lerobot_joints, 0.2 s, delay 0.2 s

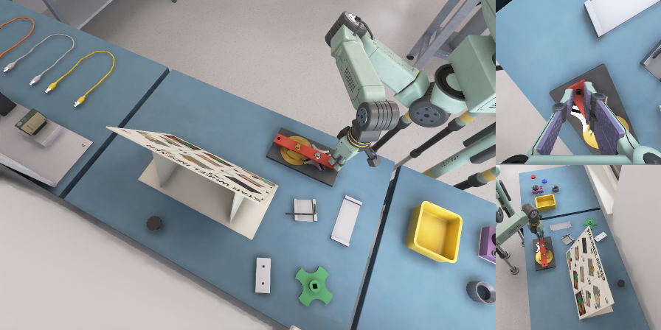R joints 37 104 -67 127 -65 99 -31, 525 171 60, 0 0 -100, 81 58 0, 17. Torso joints 568. Base. Camera 823 507 776, -1 -40 -92, -100 -2 2
{"j1.pos": 37.4, "j2.pos": 104.1, "j3.pos": -67.5, "j4.pos": 127.2, "j5.pos": -65.0, "j6.pos": 98.6, "j7.pos": -31.0, "grip.pos": 14, "t1.pos": 568.4, "forward.pos": 0.0, "left.pos": 0.0, "turn_left.pos": 0.0}

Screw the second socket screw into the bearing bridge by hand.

{"j1.pos": 36.6, "j2.pos": 103.7, "j3.pos": -67.6, "j4.pos": 126.4, "j5.pos": -65.3, "j6.pos": 99.1, "j7.pos": -70.6, "grip.pos": 14, "t1.pos": 568.9, "forward.pos": 0.0, "left.pos": 0.0, "turn_left.pos": 0.0}
